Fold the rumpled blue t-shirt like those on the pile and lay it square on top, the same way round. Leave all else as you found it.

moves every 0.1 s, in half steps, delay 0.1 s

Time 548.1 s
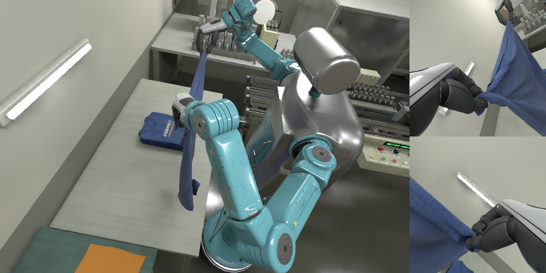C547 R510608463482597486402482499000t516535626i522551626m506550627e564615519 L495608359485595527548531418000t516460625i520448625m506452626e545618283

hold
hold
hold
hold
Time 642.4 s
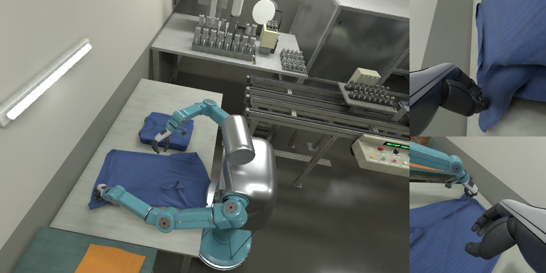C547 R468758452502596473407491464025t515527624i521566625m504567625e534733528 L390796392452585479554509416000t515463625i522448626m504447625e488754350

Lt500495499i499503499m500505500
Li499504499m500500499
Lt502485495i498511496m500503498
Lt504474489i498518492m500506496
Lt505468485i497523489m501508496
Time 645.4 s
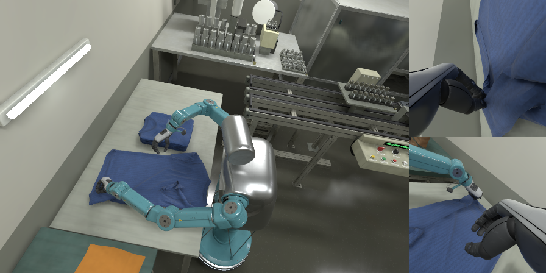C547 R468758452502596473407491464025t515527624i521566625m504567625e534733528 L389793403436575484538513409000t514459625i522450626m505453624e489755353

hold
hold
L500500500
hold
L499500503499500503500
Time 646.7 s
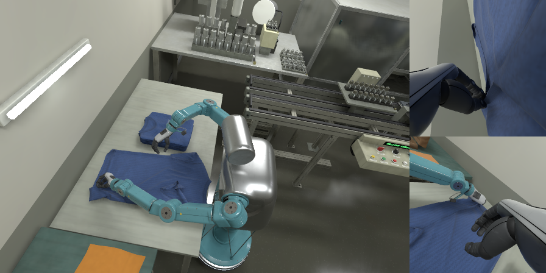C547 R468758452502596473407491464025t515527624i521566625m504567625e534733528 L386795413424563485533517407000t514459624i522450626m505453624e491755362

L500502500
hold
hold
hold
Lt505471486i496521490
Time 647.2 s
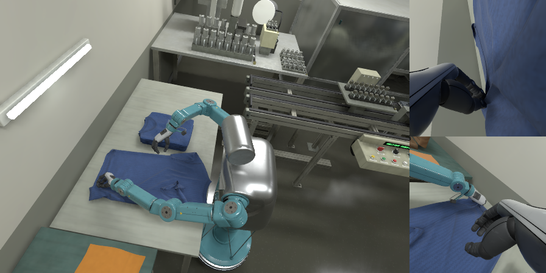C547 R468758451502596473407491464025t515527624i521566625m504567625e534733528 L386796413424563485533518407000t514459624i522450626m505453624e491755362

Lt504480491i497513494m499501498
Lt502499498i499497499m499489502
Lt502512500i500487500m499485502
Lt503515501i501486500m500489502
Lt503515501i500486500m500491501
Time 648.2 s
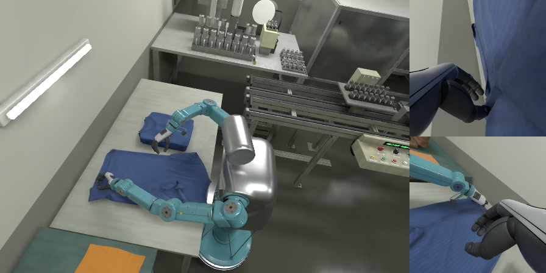C547 R468758452502596473407491464025t515527624i521566625m504567625e534733528 L386796413424563485533518407022t515472624i521435626m504435625e491755362

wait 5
L503478510
L506456518
L507442512500502493500
L510440501500502481500
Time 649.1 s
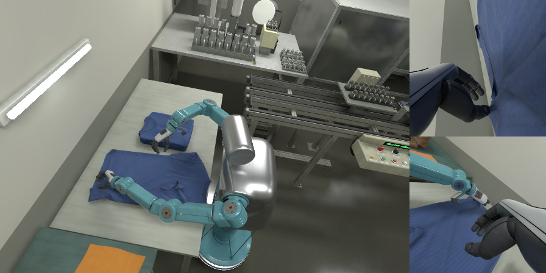C547 R468758452502596473407491464025t515527624i521566625m504567625e534733528 L387790415424564485533517407022t515472624i521435626m504435625e490754361

L517440493499502475500e481466472
Re501492502 L525446487500504472500e483468471
L529456483502504471500
L534460482503506470500
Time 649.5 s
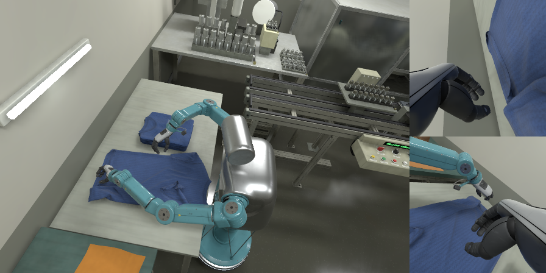C547 R468758452502596473407492464025t515527624i521566625m504567625e534732529 L391778413437576486534511407022t515472624i521435626m504435625e486748355

L539466484502506471500
L544468483503506473500
L553472483503506473500
L559472481504508472500
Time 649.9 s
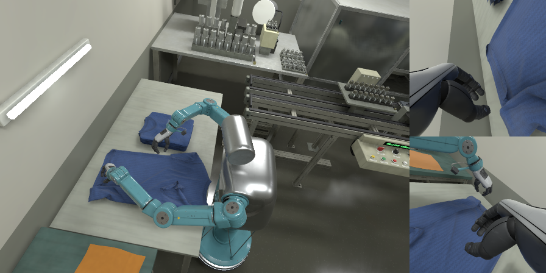C547 R468758452502596473407491464025t515527624i521566625m504567625e534732529 L401772410452587490531506405022t515472624i521435626m504435625e485746349

L565474480504508472500
L569478480504506472500
L577480480503506473500
L585482478503506473500
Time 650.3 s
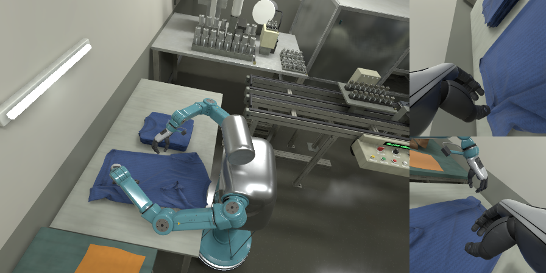C547 R468758452502596473407491464025t515527624i521566625m504567625e534732529 L416766406470595495527503404022t515472624i521435626m504435625e486747342

L592484478504506472500
L594488479504506472500
L593490480504506475500
L587494481503506477500
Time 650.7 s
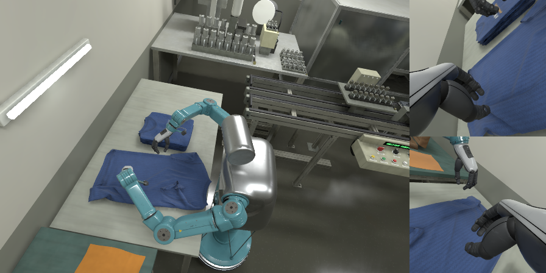C547 R468758452502596473407491464025t515527624i521566625m504567625e534732529 L436763401487599498523501403022t515472624i521435626m504435625e489752334

L571498486502504480500e512514470
L552500490502502485500
L529500494
hold
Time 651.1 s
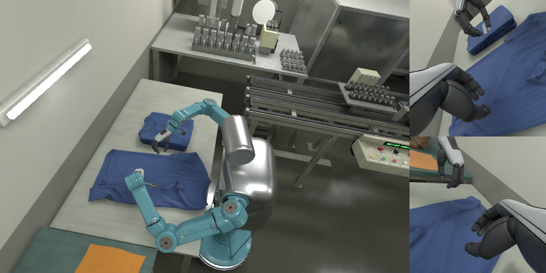C547 R468758452502596473407491464025t515527624i521566625m504567625e534732529 L450763398499600500520500402022t515472624i521435626m504435625e491754329

hold
L498502501499502498500
hold
L500500500500500500500
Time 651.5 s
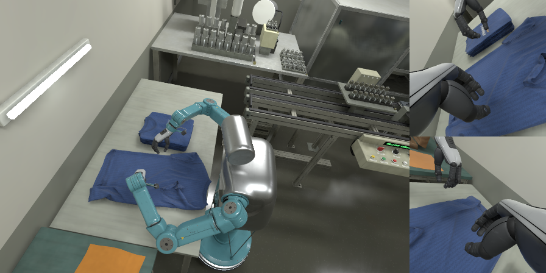C547 R468758452502596473407491464025t515527624i521566625m504567625e534732529 L450763398500600500520500402022t515472624i521435626m504435625e490754329

hold
hold
R477502509503504501500t500497500i500503500m500503500 L525502511500494500500t500502500i500498500m500498500
R451502520506508499500t500492500i500509500m500508500 L554504521500488500500t500508500i500492500m500492500
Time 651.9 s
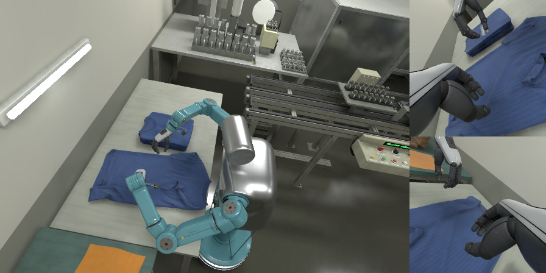C547 R467758452502596473407491464025t515527624i521566625m504567625e534732528 L451763398500600500520500402022t515472624i521435626m504435625e491755329

R430506527509512499500t500488500i500513500m500512500 L579506528500482500500t500509500i500491500m500491500
R419512532512514500500i500510500 L590510530500478500500
R415518534512516500500 L591514532502476499500
R414522532513516502500 L586518531501476497500
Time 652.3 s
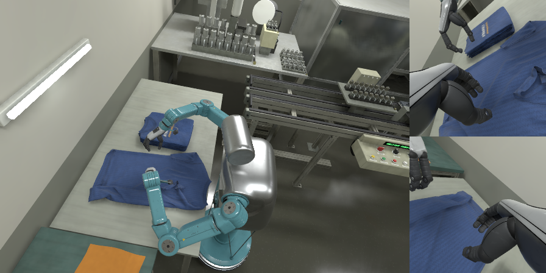C547 R452760458501598479404495472048t515516624i521579625m504578625e526732522 L467764404499600500534500406039t515480624i521426626m504426626e494761328

R417528533513516502500 L578520526501476497500
R419530532513516502500e464496463 L571522521500476500500
R423532531513516502500e465494460 L562524519500476500500
R425534530512516500500 L554526517501478497500e505508509
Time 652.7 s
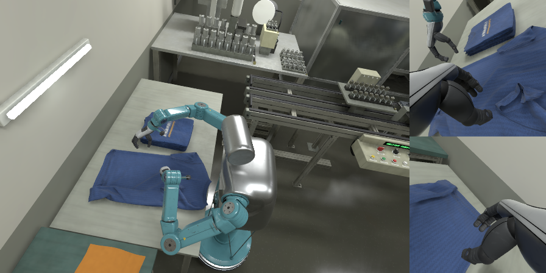C547 R435766465499599488402497483050t515515624i521579625m504579625e518732514 L484769410499600500550501414040t515481624i521425626m504425626e497766332

R428544528512514500500 L548530514499482498500e504506502
R430550527512512500500 L541536511500484500500e510518508
R438554525509512499500 L536538509500486500500
R446554523509510499500 L527536507500488500500
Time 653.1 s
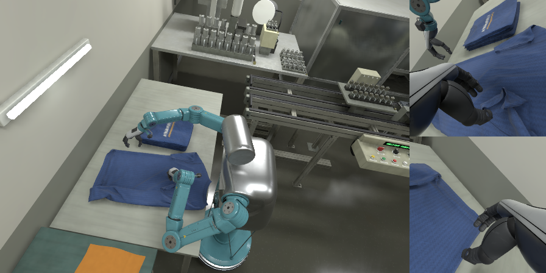C547 R420775471500600496400499492050t515515624i521579625m504579625e510733503 L493776412500600500562500421040t515481624i521425626m504425626e499770334

R459546517507508500500 L518530503500492500500
R471534510505506501500 L512522500500494500500
R484518505 L505512501
hold
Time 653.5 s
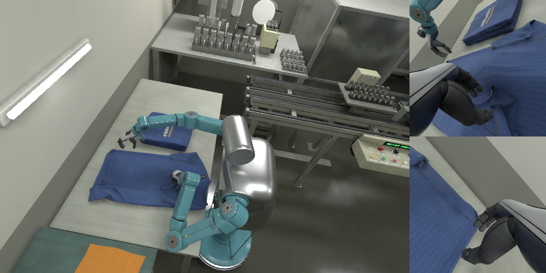C547 R413784474500600500400500497050t515515624i521579625m504579625e507735494 L497781413500600500566501425040t515481624i521425626m504425626e502773334

hold
hold
L499516498
L499532498
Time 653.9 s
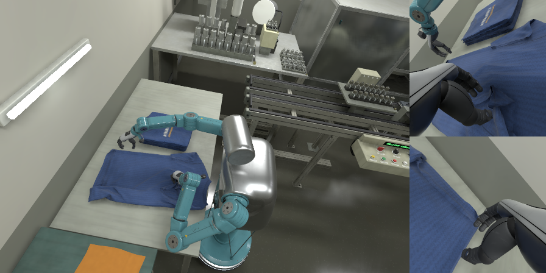C547 R412784475500600500400500497050t515515624i521579625m504579625e507735494 L497782413500600500566501425040t515481624i521425626m504425626e502773333

L499540498
R500500500 L502540499
L502540499
L500536500
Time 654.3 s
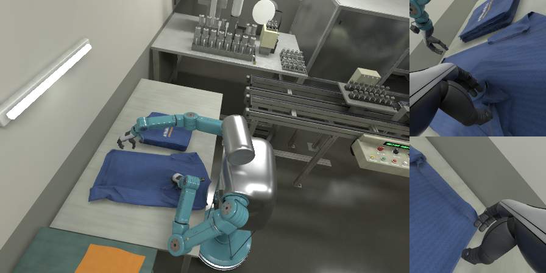C547 R412784475500600500400500497050t515515624i521579625m504579625e507735494 L497790413500600500566500425040t515481624i521425626m504425626e506776329

L499522498
L500508500
hold
hold
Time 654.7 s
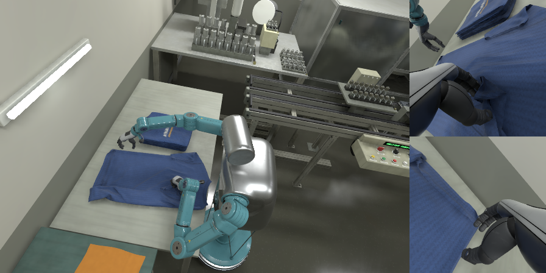C547 R412784475500600500400500497050t515515624i521579625m504579625e507735494 L497794413500600500566500425040t515481624i521425626m504425626e508777328

hold
Lt500497500i500503500m500503500
Lt500494500i500506500m500506500
hold
Lt500495500i500506500m500506500
Lt500496500i500506500m500506500
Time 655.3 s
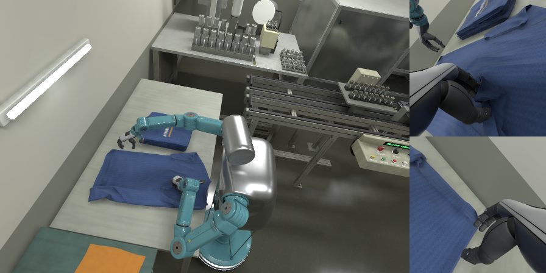C547 R412784475500600500400500497050t515515624i521579625m504579625e507735494 L497794413500600500566500425030t515476624i521431626m504431626e508777328

Lt500496500i500506500m500506500
Lt500495500i500506500m500506500
Lt500495500i500506500m500506500
Lt500495500i500506500m500506500
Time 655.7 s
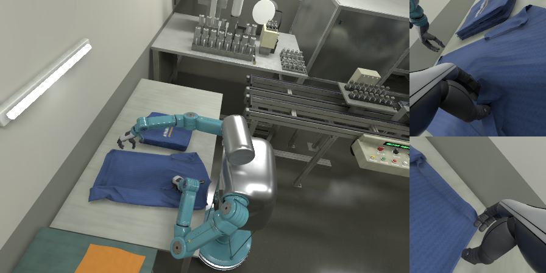C547 R412784475500600500400500497050t515515624i521579625m504579625e507735494 L497794413500600500566500425017t515471625i521438626m504438626e508777328

Lt500495500i500507500m500506500
Lt500495500i500507500m500506500
Lt500495500i500507500m500506500
Lt500495500i500508499m500506500
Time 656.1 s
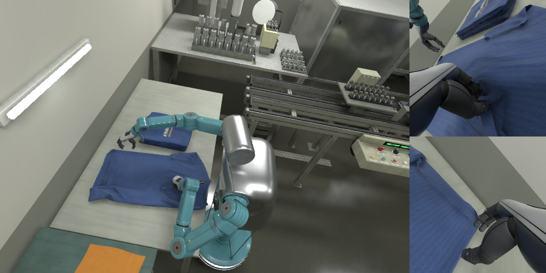C547 R412784475500600500400500497050t515515624i521579625m504579625e507735494 L497794413500600500566500425004t515465625i521446626m504446626e508777328

Lt500494499i500507498m500506499
Lt500494499m500505499
Li499505498m500503498
Lt502482494i498511495m501506497
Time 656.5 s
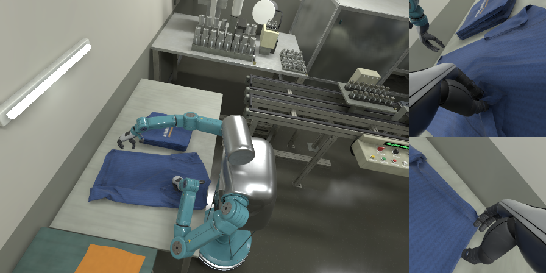C547 R412784475500600500400500497050t515515624i521579625m504579625e507735494 L497794413500600500566500425000t514464625i521451625m504451625e508777328

Lt503471488i497518492m501509495
Lt504467485i497520490m501510495
hold
hold
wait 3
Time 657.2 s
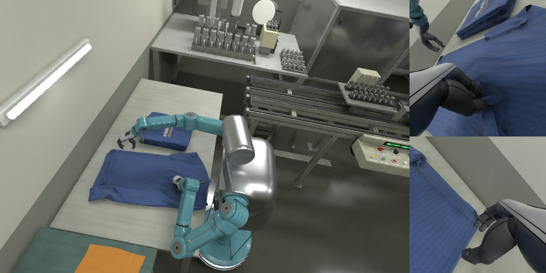C547 R412784475500600500400500497050t515515624i521579625m504579625e507735494 L497794413500600500566500425000t515463625i522451625m502454625e508777328

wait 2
L502490511499504498500
L502482522499508498500
L502480534500510500500
L503484540500514500500
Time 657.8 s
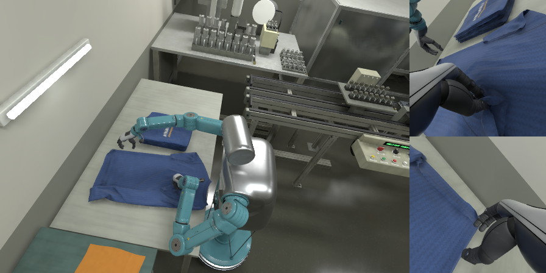C547 R412784475500600500400500497050t515515624i521579625m504579625e507735494 L497791417500600500563500422000t515462625i522451625m503454625e505776333

L505492544500518500500
L504502546502520499500
L502512543502520499500
L502518538500518500500
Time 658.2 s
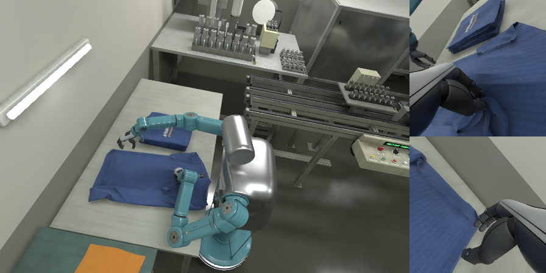C547 R412784475500600500400500497050t515515624i521579625m504579625e507735494 L498791426500600500551500414000t515462625i522451625m503454624e503775340

L503520528500514500500
L502516520500510500500
L502510511
hold
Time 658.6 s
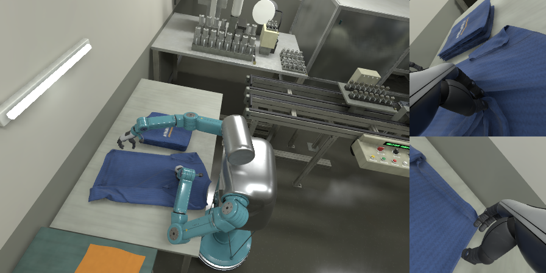C547 R412784475500600500400500497050t515515624i521579625m504579625e507735494 L498794431500600499545499411000t515462625i522451625m503454624e503776343

hold
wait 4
L499500503t503471487i496519491m502506496
L499502505t502485494i498503498m501497499
L498502508t500506499i499488501m500482502
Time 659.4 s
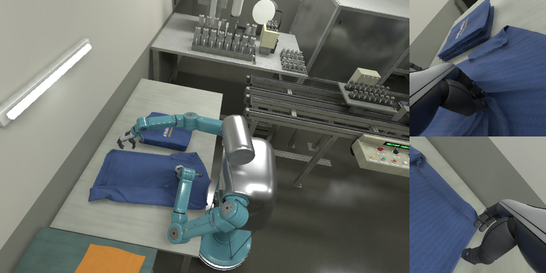C547 R412784475500600500400500497050t515515624i521579625m504579625e507735494 L498795432500600500545499411000t515462625i522450626m503452624e503776343

L500502507t500516500i500479500m500476502
L500500504t500520500i499480500m501480500
Lt500513500i500486499
Li500495499
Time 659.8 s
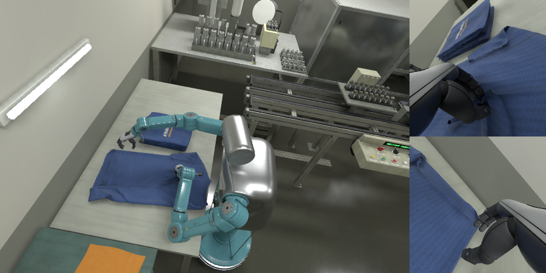C547 R412784475500600500400500497050t515515624i521579625m504579625e507735494 L498795433500600500545499411034t515478624i521429626m503429625e503776344

Lt501500500i500499500
hold
Lt500499500
hold
L501496509500504500500
L499488526500510500500
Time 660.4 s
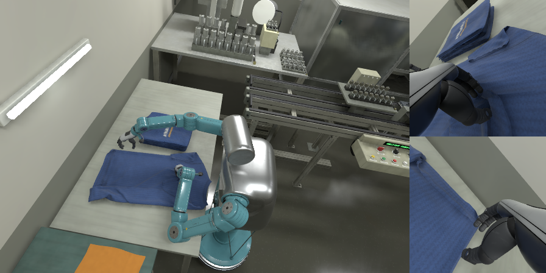C547 R412784475500600500400500497050t515515624i521579625m504579625e507735494 L498795433500600500544499410035t515478624i521428626m504428625e503776345

L499478545503518501500
L499468561503524501500
L501460572501530502500
L502456573500532500500
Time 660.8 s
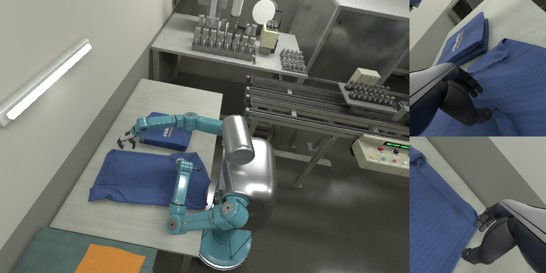C547 R412784475500600500400500497050t515515624i521579625m504579625e507735494 L498788445500600500528500404035t515478624i521428626m504428625e499770356

L503460572502534499500
L504470574502534499500e480444561
L504484574500532500500e476434554
L504498570501528502500e479436547
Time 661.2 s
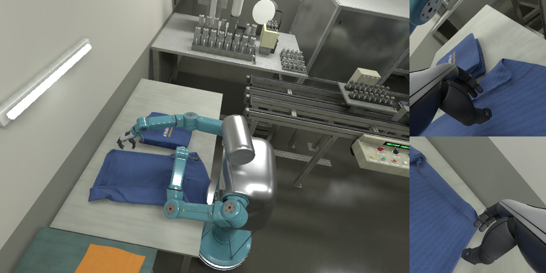C547 R412784475500600500400500497050t515515624i521579625m504579625e507735494 L499782461500600500504500400035t515478624i521428626m504428625e495759369

L502508559503524501500e488448539
L501512546502520499500e495460531
R500500500 L504510530502512499500e499474522
L501506513
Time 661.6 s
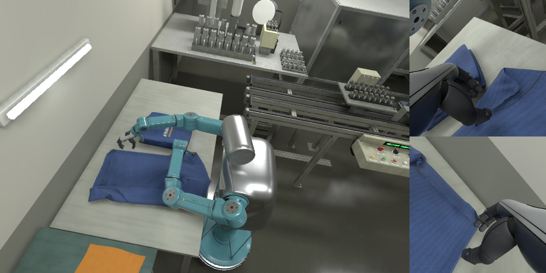C547 R412784475500600500400500497050t515515624i521579625m504579625e507735494 L500784471500600500489500401035t515478624i521428626m504428625e493750377

hold
hold
hold
R495518503500502500500 L504516507500502500500e499496503
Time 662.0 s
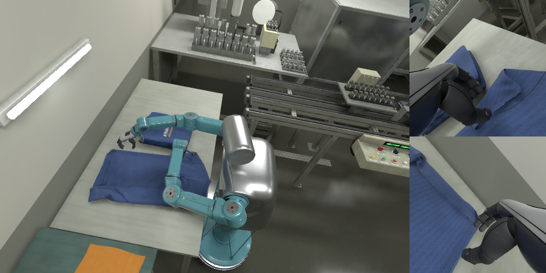C547 R412784475500600500400500497050t515515624i521579625m504579625e507735494 L500784471500600500489500401035t515478624i521428626m504428625e493750377

R491536505500504500500 L507532512e499490505
R491546505501506497500 L507540512e499490505
R493544504 L507542508e499494503
R494542501500502500500 L504544502e503506501
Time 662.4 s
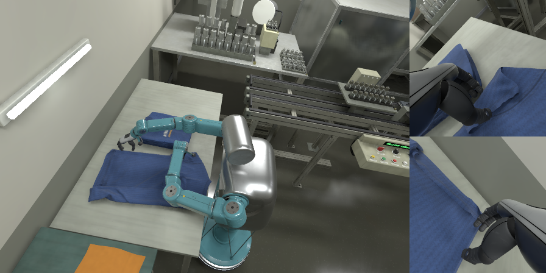C547 R411792476501600500400501500050t515515624i521579625m504579625e505738489 L501792474500600500488500401035t515478624i521428626m504428625e493748378

R497540502 L503542501
R499526503 L503526501
R498508501 L501508502
hold
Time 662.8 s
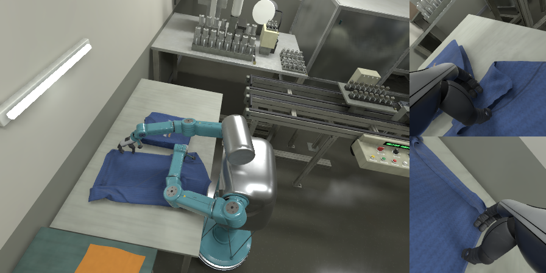C547 R410798476501600500400501501050t515515624i521579625m504579625e505740486 L502797474500600500488500401035t515478624i521428626m504428625e494750378

L500500500
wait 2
R500502500 L500502500
R500504500 L500504500
L500504500
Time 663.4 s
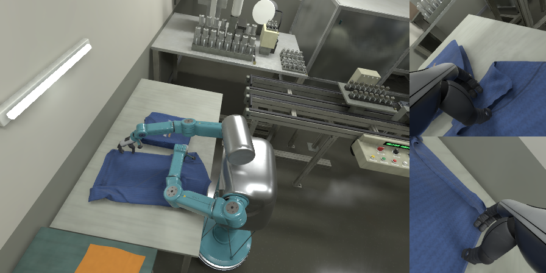C547 R410798476501600500400501501050t515515624i521579625m504579625e505740486 L502798474500600500488500401035t515478624i521428626m504428625e494750378

R500504500 L500504500
R500504500 L500504500
R500504500 L500504500
R500504500 L500504500
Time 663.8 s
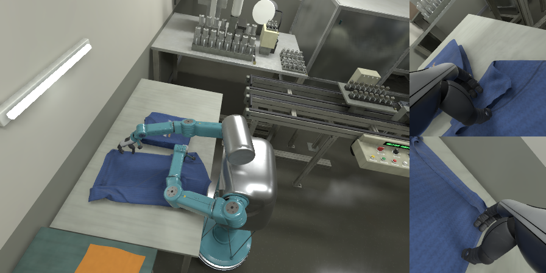C547 R410799476501600500400501501050t515515624i521579625m504579625e505740485 L502798474500600500488501401035t515478624i521428625m504428625e494751378

R500504500 Lm500500501
hold
L499502498498500501500
Lm501500500
hold
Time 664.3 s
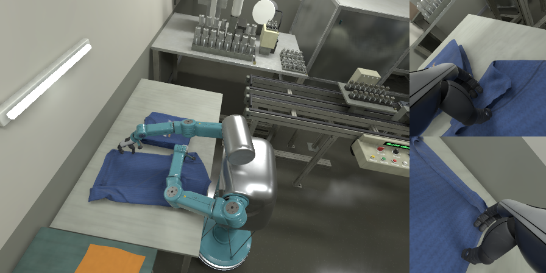C547 R410799476501600500400501501050t515515624i521579625m504579625e505741485 L502799474500600500488500401035t515478624i521428625m504428625e494751378

Rt500504500i500497500m500498500 L500504500t500498501i500503500m500503500
R501504502t500507500i500495500m500495500 Lt500496500i500505500m500505500
R501506502 Lt500496500i500505500
Rt500505500i500495500m500495500 Lt500495500i500505500m500505500
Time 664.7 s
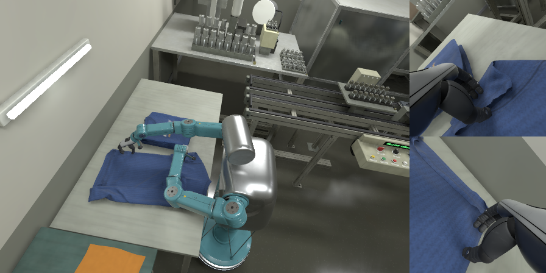C547 R410799476500600500400500501041t515519624i521576625m504575625e505741485 L502799474500600500488500401028t515475624i521432625m504432625e494751378

R500504500t500504500i500495500m500495500 Li500505500m500505500
Rt500504500i500495500 Lt500496500i500506500m500505500
Rt500505500i500495500m500496500 Lt500496500i500506500m500505500
Rt500505500i500495500m500496500 Lt500496500i500506500m500505500
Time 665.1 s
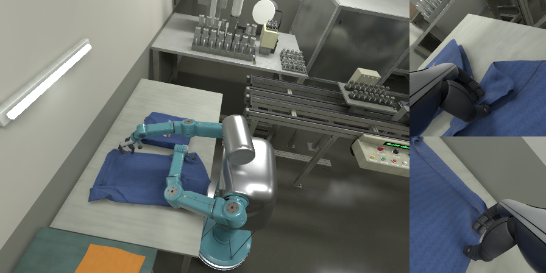C547 R410799476500600500400500501033t515522625i521570625m504570625e505741485 L502799474500600500488500401018t515471624i521438626m504438625e494751378

Rt500505500i500495500m500496500 L499506498t500496500i500506500m500505500
Rt500506500i500495500m500496501 Lt500495500i500506500m500505500
R500504500t500506500i500495500m500496501 L499504498t500495500i500506500m500505500
Rt500507499i500495500m500495500 Lt500495500i500507500m500505500
